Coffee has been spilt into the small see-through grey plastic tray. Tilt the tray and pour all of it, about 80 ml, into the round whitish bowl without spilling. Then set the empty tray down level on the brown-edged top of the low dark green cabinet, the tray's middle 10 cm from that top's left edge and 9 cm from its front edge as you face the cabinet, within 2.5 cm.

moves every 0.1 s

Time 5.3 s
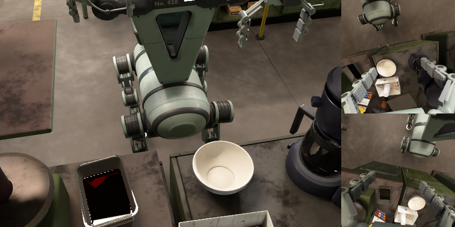C547 R457618441500600501598500519116e390580487 L553616412500600500598500519116e598587476

hold
R500501500500501499500
R500503499501502498500
R500505497501504496500
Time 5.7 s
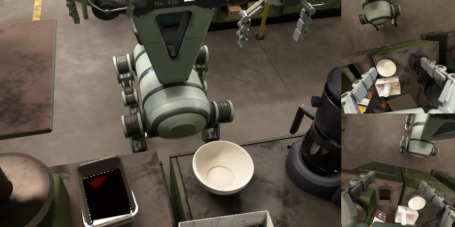C547 R457618441502600501599497517116e389581487 L554616412500600500598500519116e598587476

R500507495501506494500
R499510494502508492500
R500512492503511490500
R499514490503512489500
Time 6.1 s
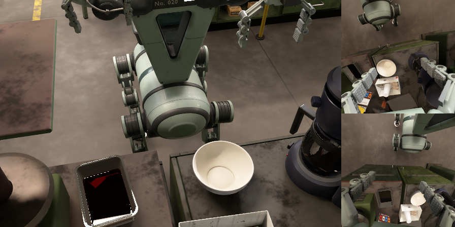C547 R457623438516599504599484502116e384586486 L554616412500600500598500519116e598587477

R499515489503513488500
R498516490503513488500
R498515490503513488500
R498515490503513488500
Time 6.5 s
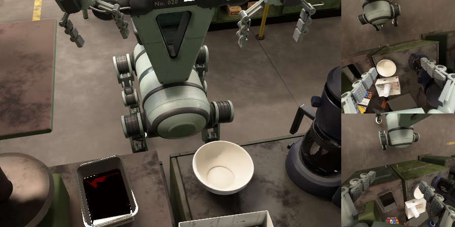C547 R457630433535594503592466482116e376596486 L554616412500600500598500519116e598587477

R498515489503513488500
R498515489503513488500
R499514490503513488500
R499515491503513488500
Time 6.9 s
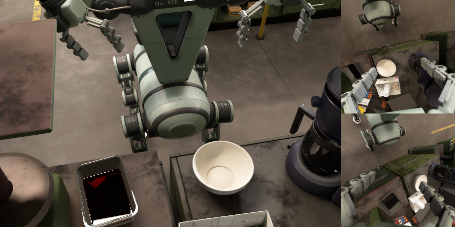C547 R456637429552585499579451462116e369610486 L554616412500600500598500519116e598587477

R499515490503513488500
R499515489503513487500
R499515490503514488500
R499515490504514488500
